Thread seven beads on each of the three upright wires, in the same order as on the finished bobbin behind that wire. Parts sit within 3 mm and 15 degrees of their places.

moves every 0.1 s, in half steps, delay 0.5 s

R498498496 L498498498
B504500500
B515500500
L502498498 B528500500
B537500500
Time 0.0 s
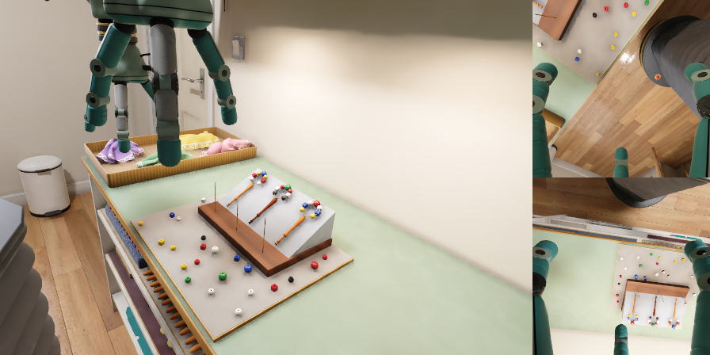C524 R480518326500600500472500596142t500418647i571541647m429541647e496476259 L443541389500600500529500404142t500582647i571459647m429459647e381467418

B539500500
R506500499 B535500500
B524500500
hold
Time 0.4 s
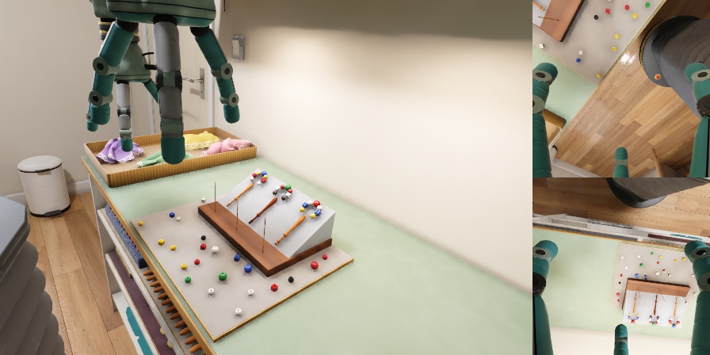C524 R484518327500600500471500596142t500418647i571541647m429541647e502476261 L447540390501600500529500404142t500582647i571459647m429459647e387467420

hold
hold
hold
hold
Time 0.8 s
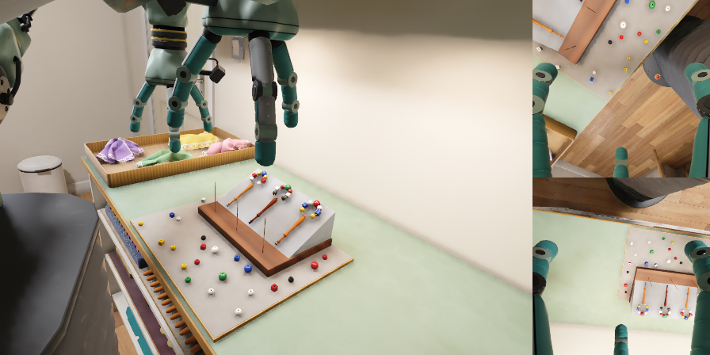C524 R502519332499600499472500596142t500418647i571541647m429541647e515476265 L464541395499600499529500404142t500582647i571459647m429459647e400467424

hold
hold
hold
hold
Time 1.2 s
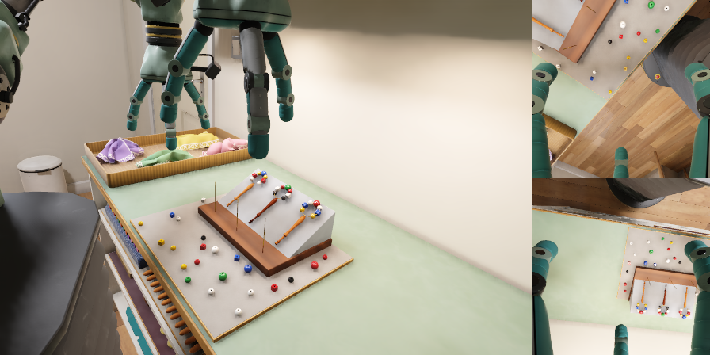C524 R497518331500600500471500596142t500418647i571541647m429541647e515476265 L460540394501600500529500404142t500582647i571459647m429459647e399467424

hold
hold
hold
hold
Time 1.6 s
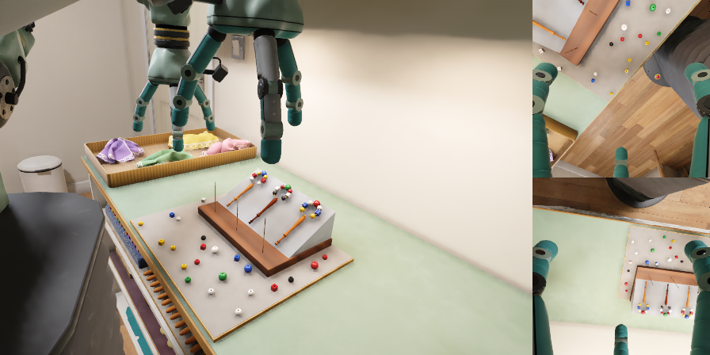C524 R500519332499600500472500596142t500418647i571541647m429541647e516476265 L463541395499600500529500404142t500582647i571459647m429459647e401467424

Lt500499500i499501500m501500500
R497498492500498500500 L499500494500496500500t500495500i496503500m504503500
R498496486500496500500 L501504490500492500500t500491500i492505500m508505500
R501496476500490500500 L506512483500482500500t500495501i495503502m505503502
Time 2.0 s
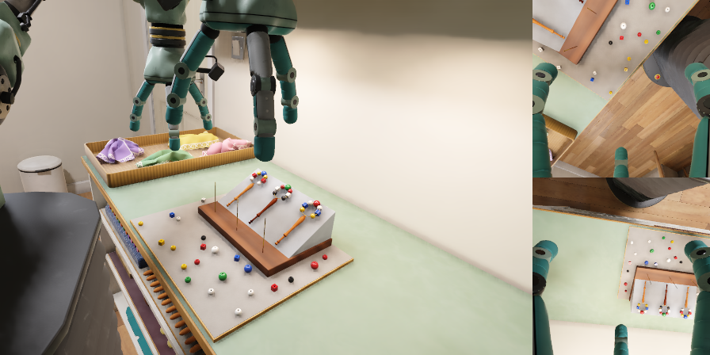C524 R499518331500600500471500596142t500418647i571541647m429541647e515476265 L462541394500600500529500404142t500582647i571459647m429459647e400467424

R504496465500486500500 L513518474500474500500t500488503i483509504m517509504
R502498451500482500500 L518528465500466500500t500496500i497502500m503502500
R500500439500478500500 L523534457500460500500t500493499i494503498m506503498
R501502427500476500500 L526542448500458500500t500496498i498501497m502501497
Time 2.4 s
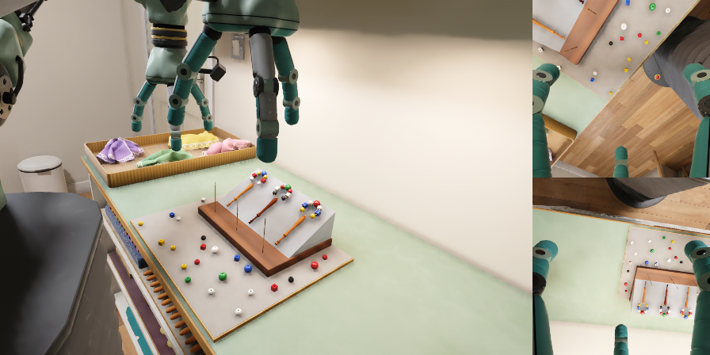C524 R499519331500600500471500596142t500418647i571541647m429541647e516476265 L462541394500600500530500405138t500577647i567462647m433462647e401467424

R504502419500476500500 L529546442500456498500t500493499i494503498m506503498
R505502415500476500500 L533550439500456498500t500493499i491505499m509505499
R507500412500476500500 L535552439500456498500t500491500i490506500m510506500
R507498410500476500500 L537552439500456500500t500492500i491505500m509506500e604508481
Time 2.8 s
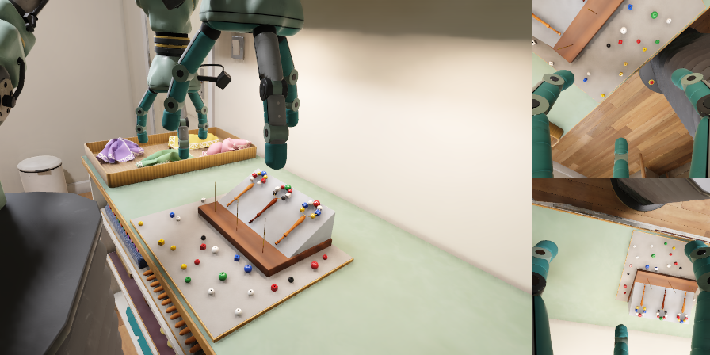C524 R500518326500600500464500593142t500418647i571541647m429541647e516476261 L465544391500600500543500410118t500569648i557467649m443467649e405466423

R509498408500476500500 L537554439500456500500t500493500i493504500m507504500e607526486
R507498408500476500500 L535554439500454500500t500494500e606540491
R505498409500476500500 L535556439500454498500t500494500i493504500m507504500e602550493
R503498409500476500500 L535556439500454498500t500493500i491505500m509505500
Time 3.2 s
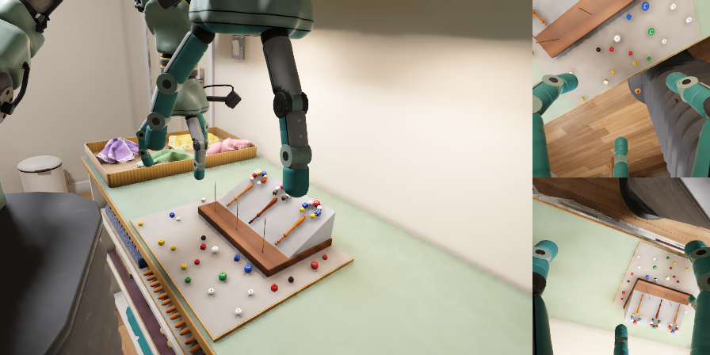C524 R501519313500600500451500587142t500418647i571541647m429541647e518477249 L470552382500600500564500423103t500561647i551471646m449470646e417464421

R503498409500476500500 L533556439500456498500t500490500i490506500m510506500
R501498415500476500500 L531552442498456498500t500488500i490506500m510506500
R500498423498476500500 L529546446498456498500t500488500i494504500m506504500e581538470
R500498437498478500500 L526538454500458498500t500488500i491505500m509505500e566546482
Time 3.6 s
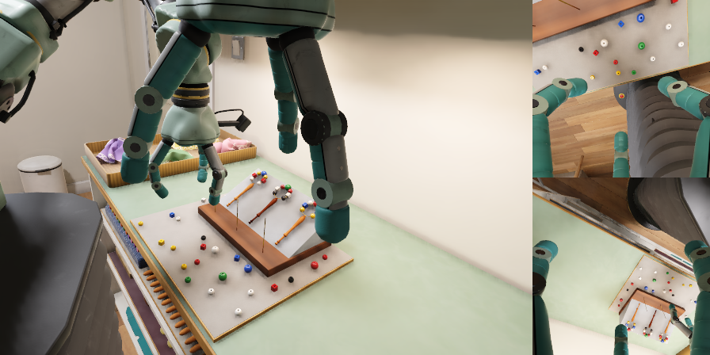C524 R502519297500600500439500579142t500418647i571541647m429541647e518478231 L477563371499600501583501444083t500551647i542476646m458476646e438468417

R498498450498480500500 L520530465500462500500t500488500i493504500m507504500e552552493
R497498464500486500500 L513520476500470500500t500488500i490505500m510505500
R497498476500490500500 L506512485500480500500t500492498i491505497m509505497e523536503
L501506492t500497500i498501500m502501500
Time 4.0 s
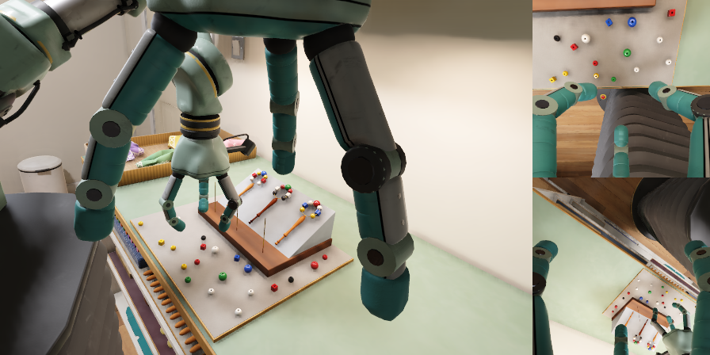C524 R503519285500600501430499571142t500418647i571541647m429541647e516479220 L481571363500600500593500463061t500541647i532482647m468482647e450472414

R497498494 Lt500495498i494504498m506504498
R498498498 L498500498t500485494i483510492m517510492
Lt500497499i497502499m503502499
Lt500491497i489506495m511506495
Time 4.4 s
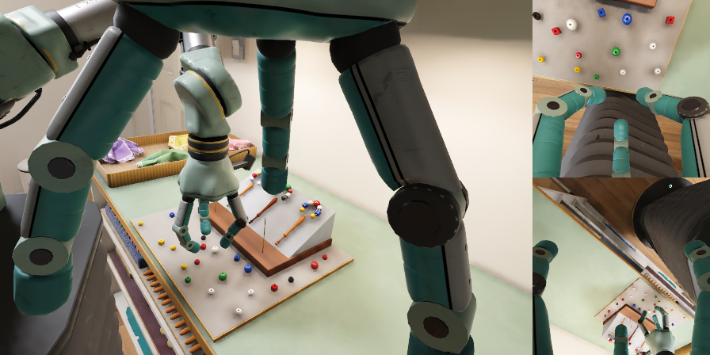C524 R503519277500600500423500563142t500418647i571541647m429541647e513480211 L485576357500600500598501482037t500526647i523487647m477487647e459479411

Lt500509504i510494505m490494505
hold
hold
R496496501 L496496499
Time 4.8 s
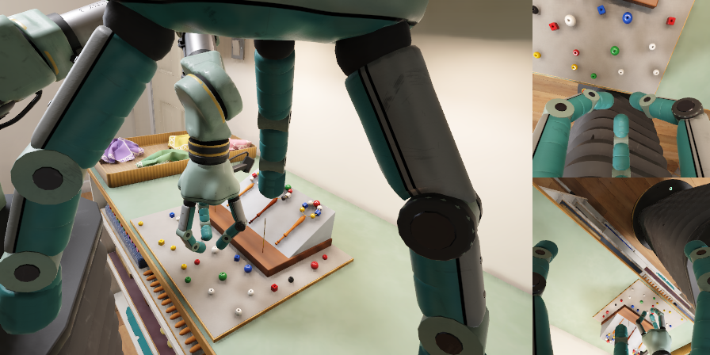C524 R503519276500600500422500562142t500418647i571541647m429541647e512480209 L485576357500600500599501485013t500516643i512493642m488493642e461482412

hold
hold
R496496499
hold
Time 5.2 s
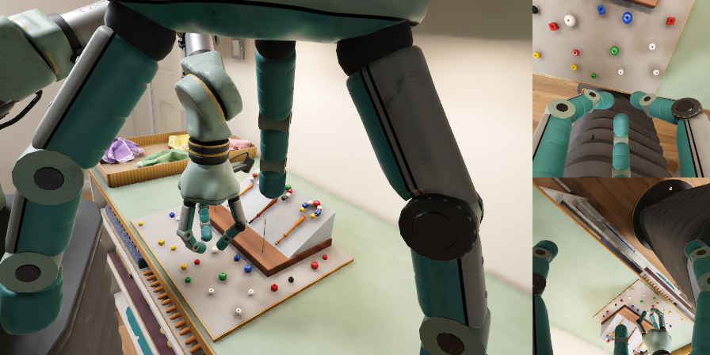C524 R503519276500600500422500562142t500418647i571541647m429541647e512480209 L485576357500600500599501485028t500522646i518489646m482489646e461482412

hold
L498504500t500498499i498501499m502501499
L496512501t500494498i493504497m507504497
L496528501t500498499i497502499m503502499e513530504
L498542498t500493497i491505496m509505496
L500552498t500500501i500500501m500500501e521556509
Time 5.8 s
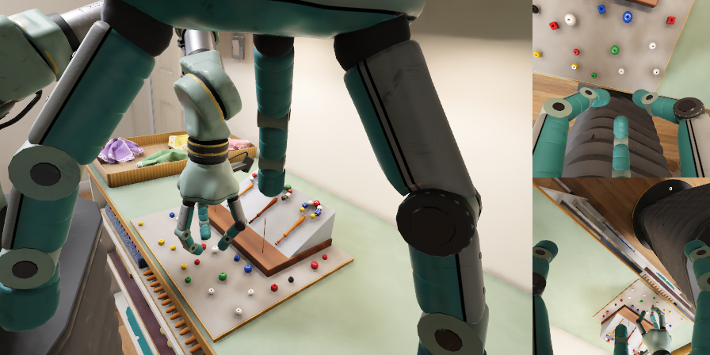C524 R503519276500600500422500562142t500418647i571541647m429541647e512480209 L485576356500600500599500485030t500523646i520488646m480488646e461481412

L500544500t500494498i493504497m507504497
Lt500503502i502499502m498499502
R496498501 Lt500504502i505497503m495497503
hold
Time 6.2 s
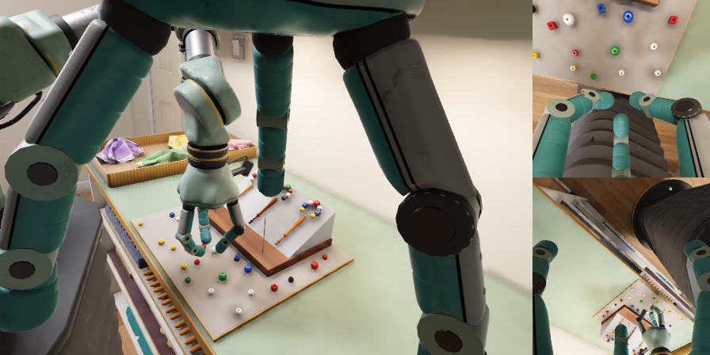C524 R503519276500600500422500562142t500418647i571541647m429541647e512480209 L485580357499600500599501485020t500519645i515491644m485491644e462485412

hold
hold
hold
L498484500t500499500i499500500m501500500
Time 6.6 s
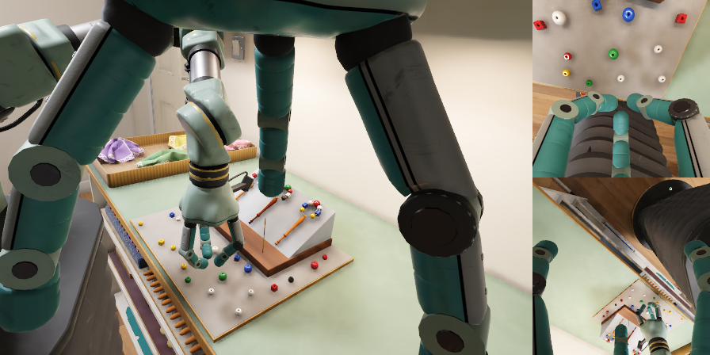C524 R503519276500600500422500562142t500418647i571541647m429541647e512480209 L485586357499600500599501485018t500519645i514492645m486492645e464490413

L498464500
L496438499
L494416499
L494402501
L496400502
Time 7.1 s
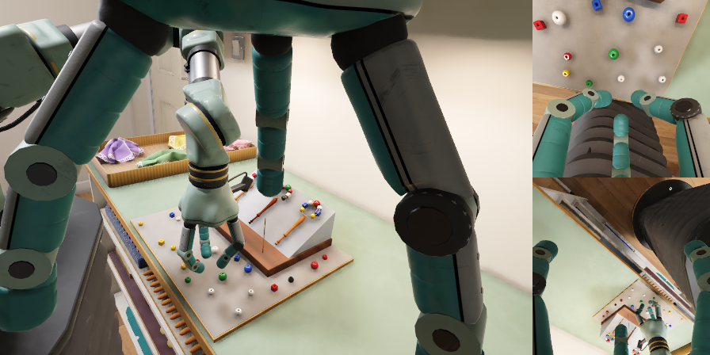C524 R503519276500600500422500562142t500418647i571541647m429541647e512480209 L485586357500600500599501485026t500521647i518490647m482490647e464490413

L498414502
L500434502498500500500
L500460502
hold
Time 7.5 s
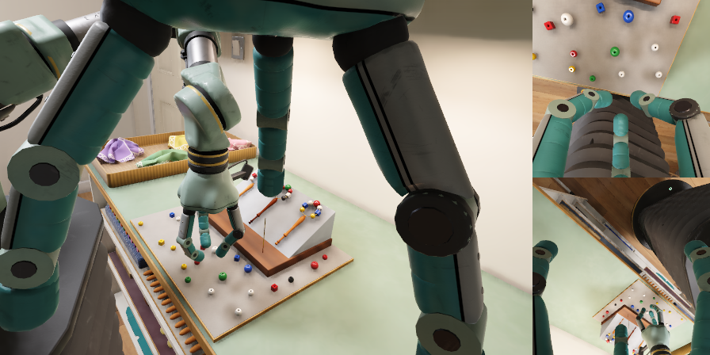C524 R503519276500600500422500562142t500418647i571541647m429541647e512480209 L485578357500600500599500485024t500520647i517490647m483490647e461485413

hold
hold
hold
hold
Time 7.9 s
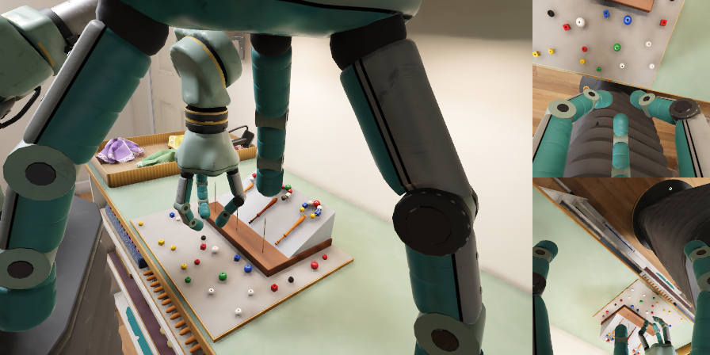C524 R503519276500600500422500562142t500418647i571541647m429541647e512480209 L485563357500600500599500485024t500520647i517490647m483490647e453475413

L496496502502498500500
L495494509502496500500
L494492517502492500500
L493490525502488502500
L490488534504484501500
L487486542504482503500e471484510
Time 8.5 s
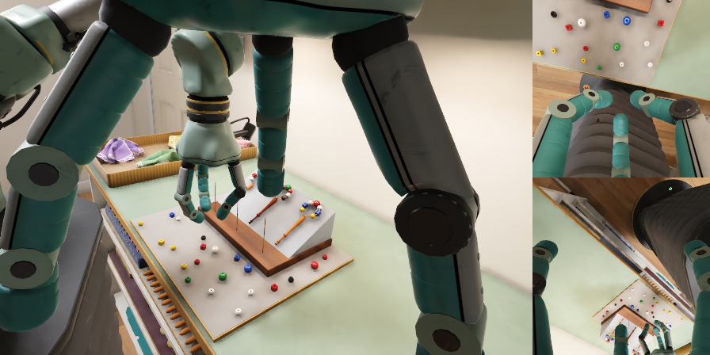C524 R503519276500600500422500562142t500418647i571541647m429541647e512480209 L485562357500600500599500485024t500520647i517490647m483490647e453474413

L484484548504478503500
L480480553504474503500e455474512
L475478560504470503500
L472476564504466503500e439474512
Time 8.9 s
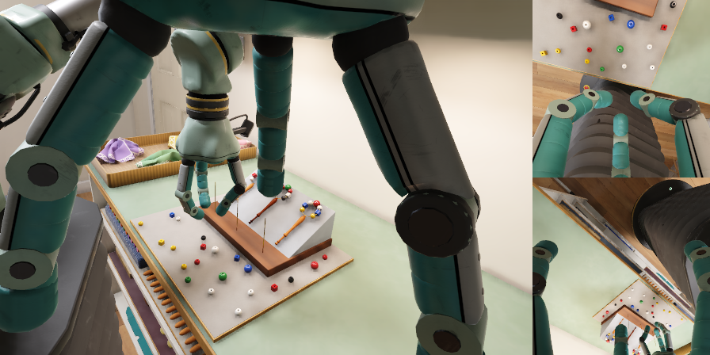C524 R503519276500600500422500562142t500418647i571541647m429541647e512480209 L484561359500600501599501489024t500520647i517490647m483490647e451474414

L466474567502462504500e433476513
L460474568501460506500e427476513
L456472566499458506500e421482516
L452472565497454506500e415486517
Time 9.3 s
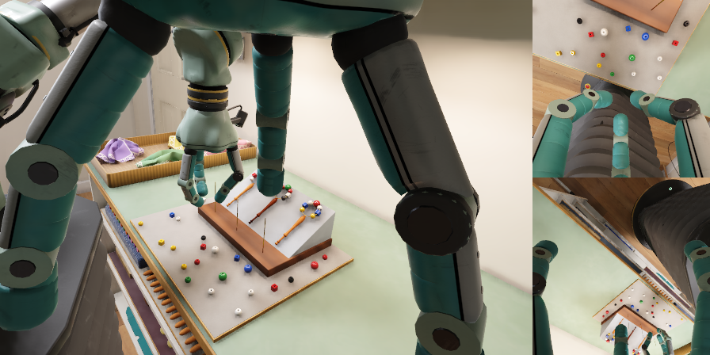C524 R503519276500600500422500562142t500418647i571541647m429541647e512480209 L482558368497600503600503502024t500520647i517490647m483490647e442470417

L447474561493452505500e409492516
L443476556489450505500e405498516
L440478548484450504500e403506516
L439482542480450504500e404514518
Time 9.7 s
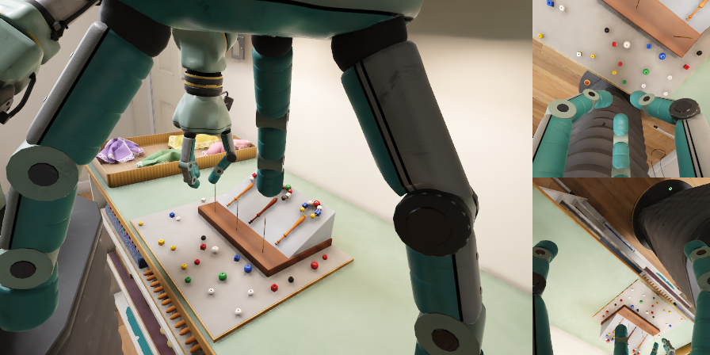C524 R503519276500600500422500562142t500418647i571541647m429541647e512480209 L478555378495600503598504520024t500520647i517490647m483490647e433467419

L438486534476450505500e404522518
L441490524470452506500e406532518
L443494513466452504500e408542518
L448496505462454505500e413552517
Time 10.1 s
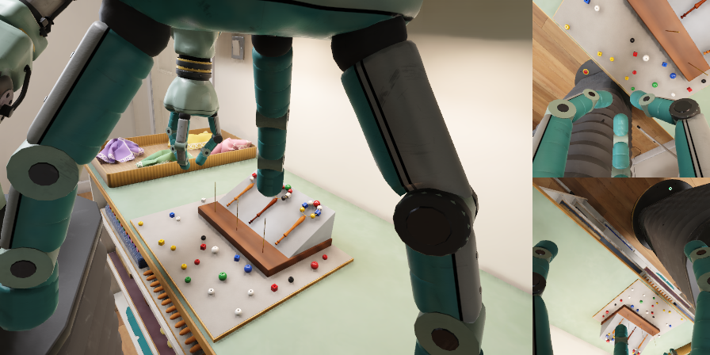C524 R503519276500600500422500562142t500418647i571541647m429541647e512480209 L470551388492600497589509545024t500520647i517490647m483490647e418466422

L453498494458458505500
L460502487456464504500e428570519
L467508482456472502500e438580520
L477516479460480499500e450590522
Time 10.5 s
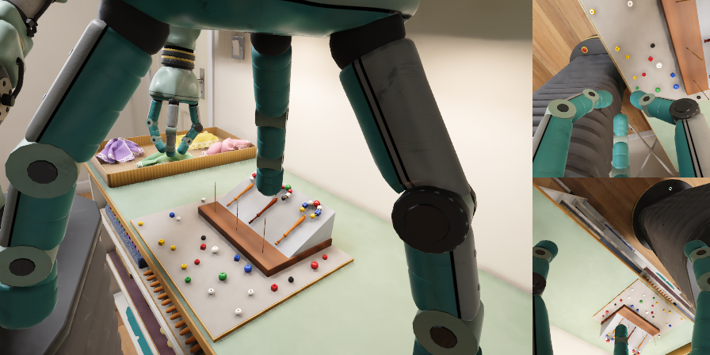C524 R503519276500600500422500562142t500418647i571541647m429541647e512480209 L460549394492598482573518566024t500520647i517490647m483490647e401469426

L487528475467492494500e467606526
L496536472474504489500e484618530
L508544469482514484500e504624530
L519546461486522484500e526626531
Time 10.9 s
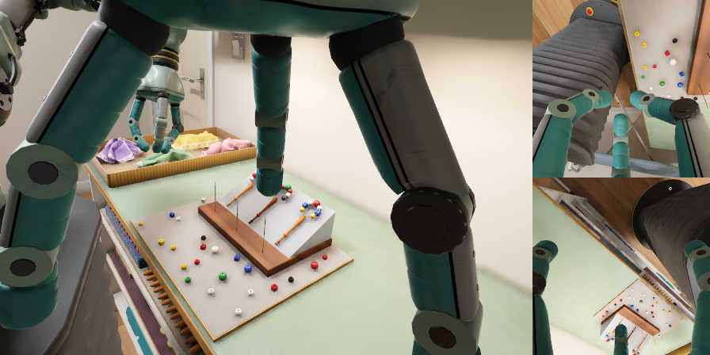C524 R503519276500600500422500562142t500418647i571541647m429541647e512480209 L453549394497591459554536576024t500520647i517490647m483490647e386479429

L528546454490528483500
L536540447494532483500e564616526
Re502496502 L541534442497534480500e579602520
L545528440501536480500e591586515
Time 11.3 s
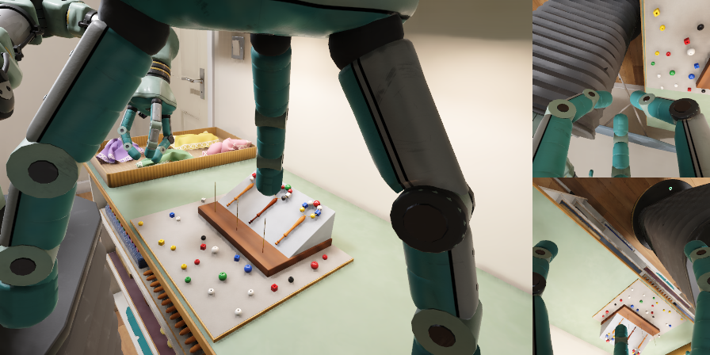C524 R503519276500600500422500562142t500418647i571541647m429541647e512480209 L450553389504580440551550570024t500520647i517490647m483490647e379500434

L548524435504538481500e606572511
L550518433508542481500e620556507
L550512435512542482500e623536503
L547508438516542482500e625520496
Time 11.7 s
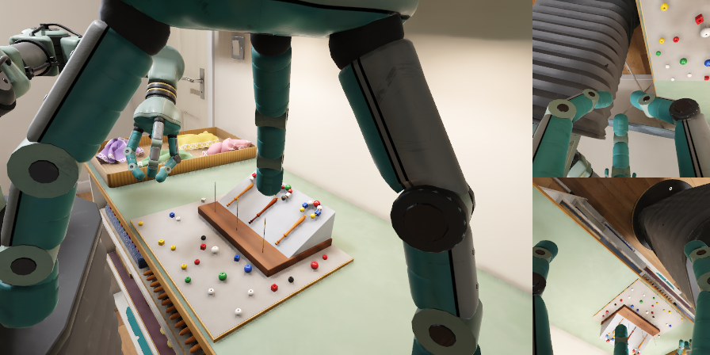C524 R503519276500600500422500562142t500418647i571541647m429541647e512480209 L454560383502576435563549559024t500520647i517490647m483490647e384514437

L545502442520542481500e624504492
L542500446522540481500e621490487
L540496451524538483500e619478483
L537494457526536483500e612466478
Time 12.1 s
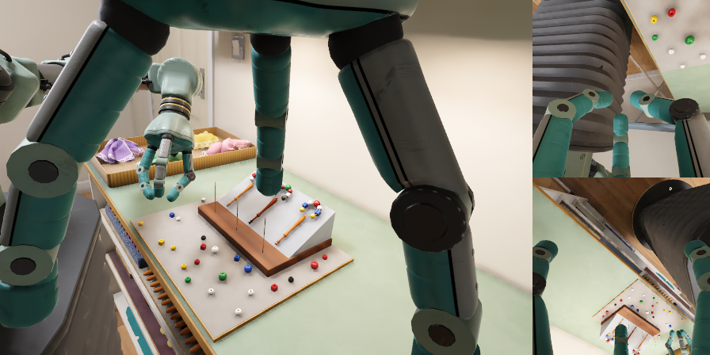C524 R503519276500600500422500562142t500418647i571541647m429541647e512480209 L462565373495577436581540543024t500520647i517490647m483490647e404528439

L536492463528536482500e606456475
L532492470530534482500
L529490474530530484500e589446471
L527488478530528484500e581442468
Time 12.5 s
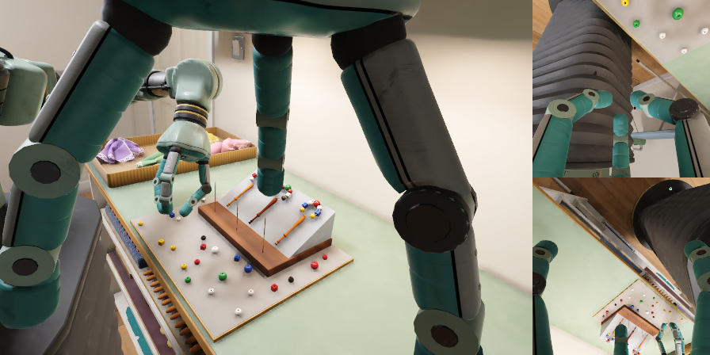C524 R503519276500600500422500562142t500418647i571541647m429541647e512479209 L470566364490584447592528526024t500520647i517490647m483490647e423528437

L526486485529526486500e570436467
L523488489529524486500
L521488493527520489500e552442467
L520486496525518489500
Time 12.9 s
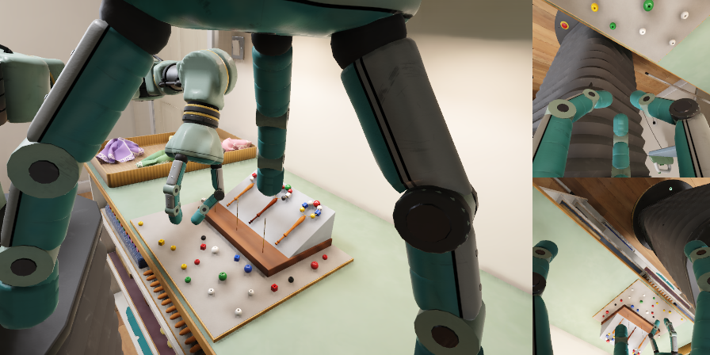C524 R503519276500600500422500562142t500418647i571541647m429541647e512479209 L475566359489591460598517512024t500520647i517490647m483490647e436522434

L518486498523516489500e539446471
L514486498521514489500
L512488498519510492500
L510490501515508492500e521466477
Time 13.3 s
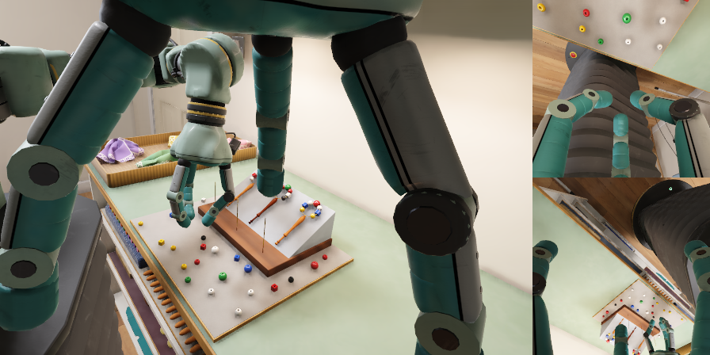C524 R503519276500600500422500562142t500418647i571541647m429541647e512480209 L480565357492597477600508499024t500520647i517490647m483490647e448513429

L508492501511506495500
L504492501509506495500
L502494500
hold
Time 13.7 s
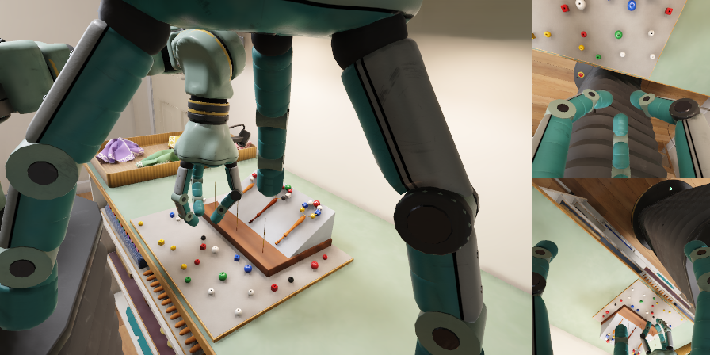C524 R503519276500600500422500562142t500418647i571541647m429541647e512479209 L483563357496600491599503490024t500520647i517490647m483490647e454504425

hold
L498506500
L498516500
L498532500
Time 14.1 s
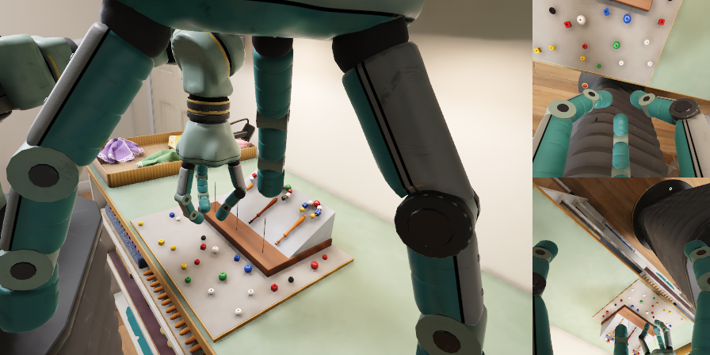C524 R503519276500600500422500562142t500418647i571541647m429541647e512479209 L485562357500600499599500486024t500520647i517490647m483490647e457499422

L498550502
L496570502
L496584502
L496592501
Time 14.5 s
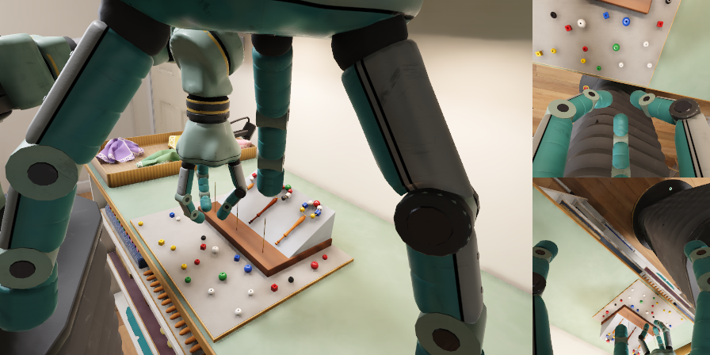C524 R503519276500600500422500562142t500418647i571541647m429541647e512479209 L485562357500600500599500485024t500520647i517490647m483490647e457500421

L498594498
L498596498
L498594498
L498586498
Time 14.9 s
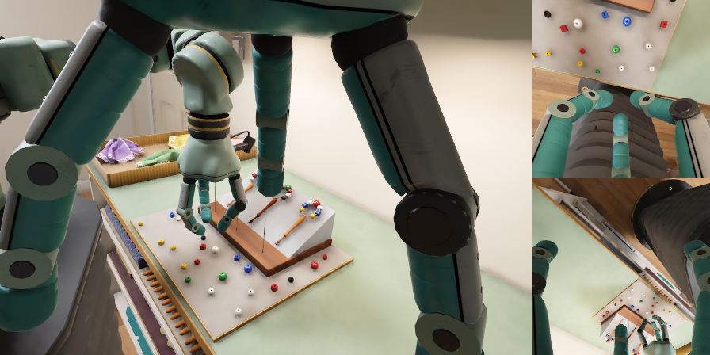C524 R503519276500600500422500562142t500418647i571541647m429541647e512479209 L485571358500600500599500485024t500520647i517490647m483490647e459506422

L498574498
L498554498
L498536498
L498518498
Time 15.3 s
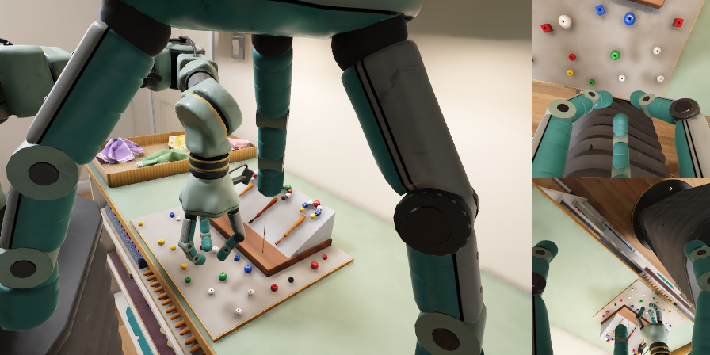C524 R503519276500600500422500562142t500418647i571541647m429541647e512479209 L485585358500600500599500485024t500520647i517490647m483490647e460514422

hold
hold
hold
hold
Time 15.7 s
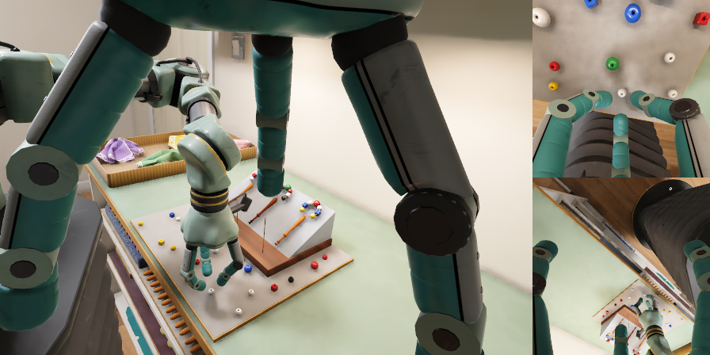C524 R503519276500600500422500562142t500418647i571541647m429541647e512479209 L485598357500600500599500485024t500520647i517490647m483490647e461523421

L498500500
L498504500
L500508502
L500512502
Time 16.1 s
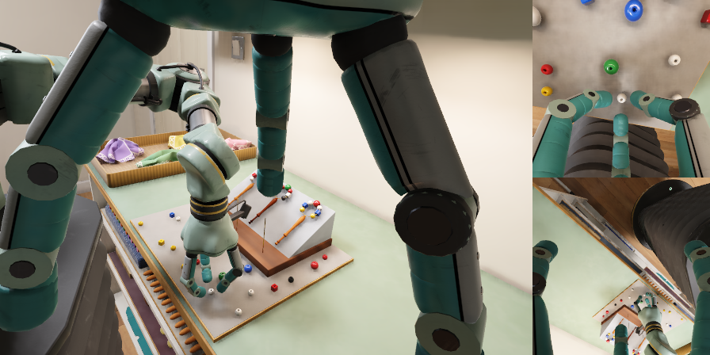C524 R503519276500600500422500562142t500418647i571541647m429541647e512479209 L485600357500600500599500485024t500520647i517490647m483490647e461525421

L500510502
L500508500
L500504500
hold
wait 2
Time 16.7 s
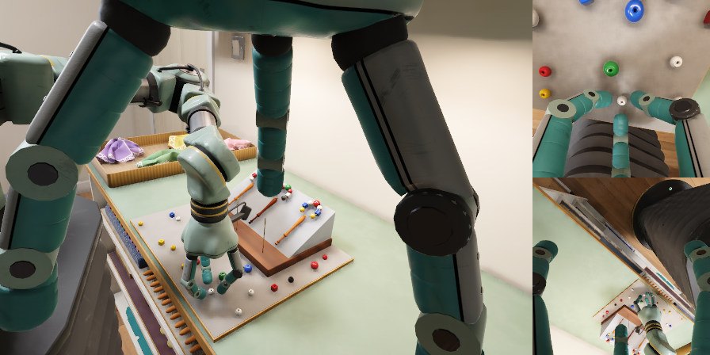C524 R503519276500600500422500562142t500418647i571541647m429541647e512479209 L485602358500600500599500485024t500520647i517490647m483490647e461525421

Lt500496500i496503500m504503500
Lt500495500
Lt500495500i495503500m505503500
Lt500495500i495503500m505503500
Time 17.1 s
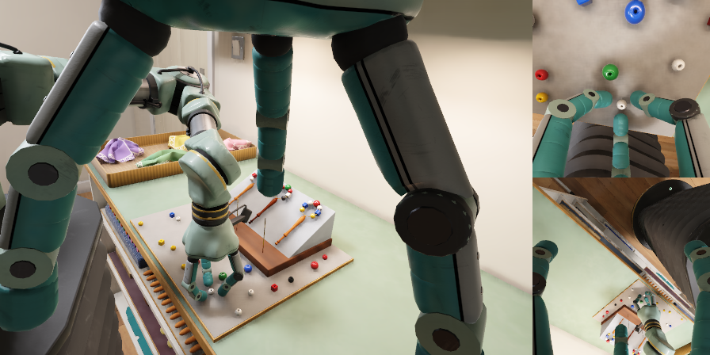C524 R503519276500600500422500562142t500418647i571541647m429541647e512479209 L486603358500600500599500485024t500520647i517490647m483490647e461526421

Lt500495500i495503500m505503500
Lt500495500i495503500m505503500
Lt500495500i495503500m505503500
Lt500498499i497502498m504502498
Lt500495497i492504495m508505495
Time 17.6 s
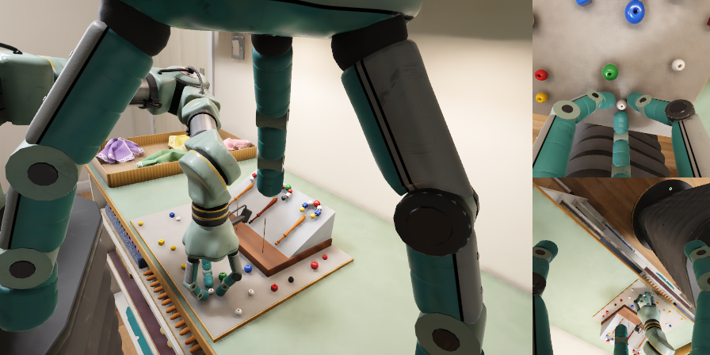C524 R503519276500600500422500562142t500418647i571541647m429541647e512479209 L486603358500600500599500485016t500516647i513492647m486492647e461526421

Li492505494m508505494
Lt500495497i493504495m507504495
hold
hold
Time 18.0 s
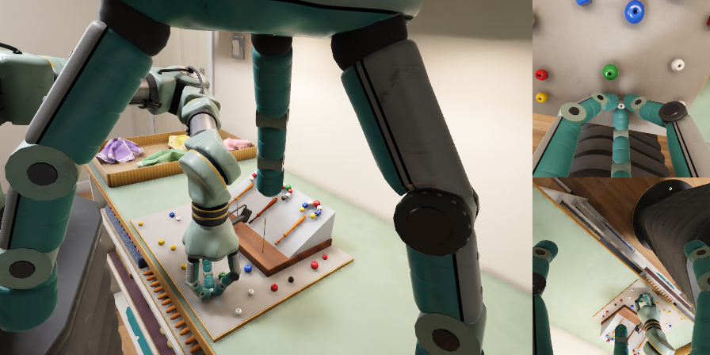C524 R503519276500600500422500562142t500418647i571541647m429541647e512479209 L486603358500600500599500485007t500511647i510494648m490494648e461526421

Li494503497
hold
hold
L498494498
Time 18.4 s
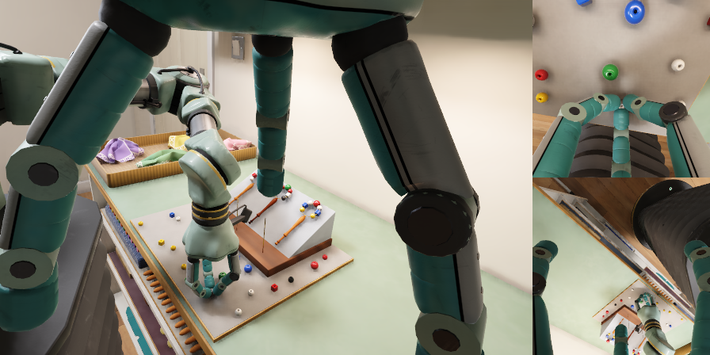C524 R503519276500600500422500562142t500418647i571541647m429541647e512479209 L486603358500600500599500485005t500511646i509495646m491495646e461526421

L498488498
L498480498
L498474498e504476499
L498474500
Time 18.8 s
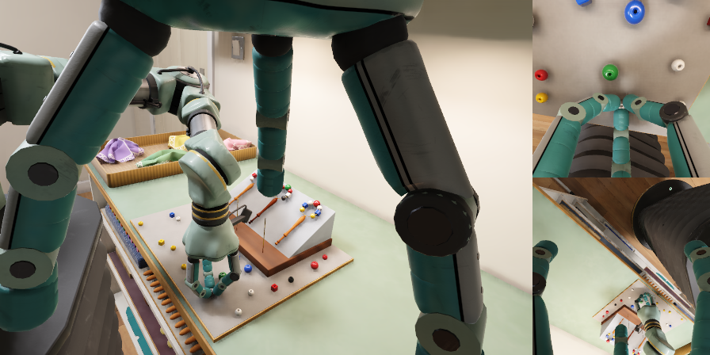C524 R503519276500600500422500562142t500418647i571541647m429541647e512479209 L486603358500600500599500485005t500511646i509495646m491495646e461526421

L500476500
L500484500
hold
hold
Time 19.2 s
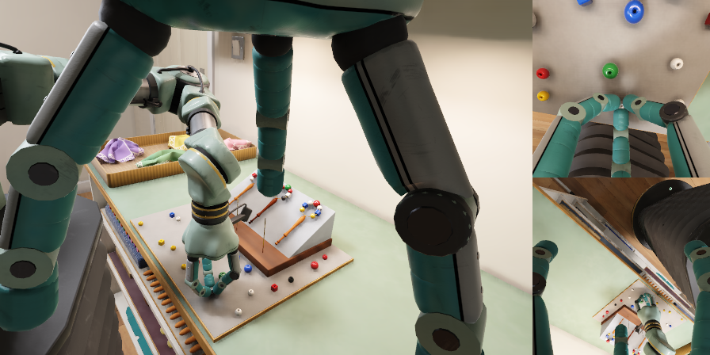C524 R503519276500600500422500562142t500418647i571541647m429541647e512479209 L486602358500600500599500485005t500511646i509495646m491495646e461526421

hold
L498492502
L499486504
L498476512
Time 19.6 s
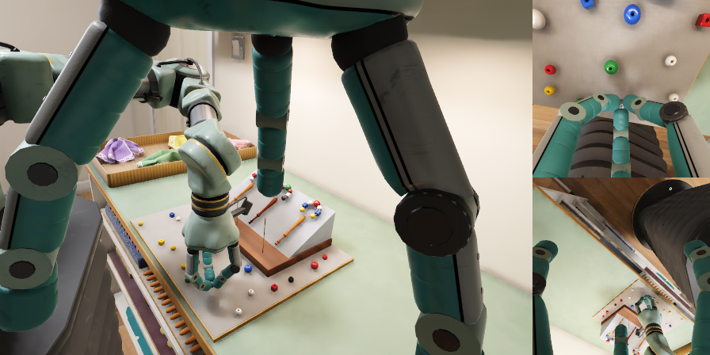C524 R503519276500600500422500562142t500418647i571541647m429541647e512480209 L486598358500600500599500485005t500511646i509495646m491495646e461522421

L497466521m506504497
L496450529
L493438537
L494422545
L494414551
